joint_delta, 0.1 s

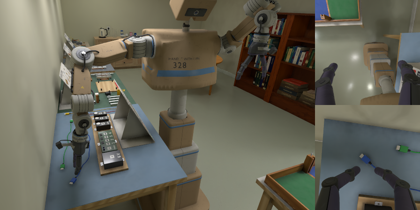R joints 83 72 -124 77 -50 -6 -87, 293 -632 66, 1 -22 -98, -100 -9 1, 30, tips 0 -24 146, 0 23 146. L joints 137 11 -111 87 -84 46 -110, 380 152 450, 0 0 -100, 0 -100 0, 126, tips 0 75 146, 0 -74 147. Torso joints 631. Base. Camera 1049 -574 705, -84 34 -43, 36 93 4

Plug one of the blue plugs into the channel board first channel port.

R500518488554533429447501t500500500i500501500 B500500500
